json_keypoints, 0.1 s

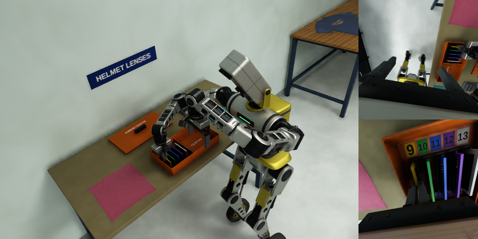R 451 -292 53, -1 5 -100, -99 -16 0, 5. L 403 22 400, 0 0 -100, 0 -100 0, 110. Base. Camera 894 805 1215, -37 -71 -61, -84 53 -11
{"right": {"points": [452.1, -298.2, 172.4, 463.7, -290.5, 52.5, 439.0, -294.4, 52.5]}, "left": {"points": [403.0, 22.5, 519.9, 403.2, -42.5, 400.0, 403.0, 87.5, 399.9]}, "base": [0.0, 0.0, 0.000]}

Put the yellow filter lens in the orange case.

{"right": {"points": [453.8, -302.2, 170.0, 462.3, -292.4, 50.3, 442.5, -295.5, 50.3]}, "left": {"points": [402.9, 22.5, 519.9, 403.1, -42.5, 400.0, 402.9, 87.5, 399.9]}}
